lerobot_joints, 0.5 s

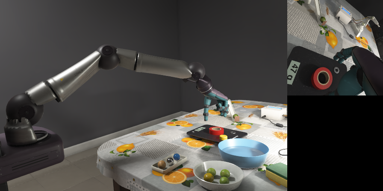R joints 12 63 -39 48 -122 -45 143, 745 -298 848, 1 0 -100, 97 -25 1, 86, tips 15 -4 124, 24 97 126, 7 97 125, -10 40 66, -21 39 60. Torso joints 561. Camera -173 -883 1151, 65 74 -18, 74 -67 -6
{"j1.pos": 11.6, "j2.pos": 63.4, "j3.pos": -38.8, "j4.pos": 48.3, "j5.pos": -122.4, "j6.pos": -44.6, "j7.pos": 142.5, "grip.pos": 89, "thumb_x.pos": 14.9, "thumb_y.pos": -3.7, "thumb_z.pos": 124.1, "index_x.pos": 24.0, "index_y.pos": 97.5, "index_z.pos": 125.6, "middle_x.pos": 6.7, "middle_y.pos": 96.8, "middle_z.pos": 125.2, "ring_x.pos": -9.7, "ring_y.pos": 39.8, "ring_z.pos": 65.8, "little_x.pos": -21.0, "little_y.pos": 39.0, "little_z.pos": 59.8, "t1.pos": 561.2}

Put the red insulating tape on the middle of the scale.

{"j1.pos": 6.4, "j2.pos": 50.3, "j3.pos": -39.7, "j4.pos": 64.2, "j5.pos": -124.8, "j6.pos": -44.1, "j7.pos": 138.3, "grip.pos": 99, "thumb_x.pos": 14.8, "thumb_y.pos": -8.6, "thumb_z.pos": 124.1, "index_x.pos": 24.0, "index_y.pos": 100.8, "index_z.pos": 125.6, "middle_x.pos": 6.7, "middle_y.pos": 101.9, "middle_z.pos": 125.3, "ring_x.pos": -9.8, "ring_y.pos": 39.8, "ring_z.pos": 65.7, "little_x.pos": -21.2, "little_y.pos": 39.1, "little_z.pos": 59.5, "t1.pos": 560.6}
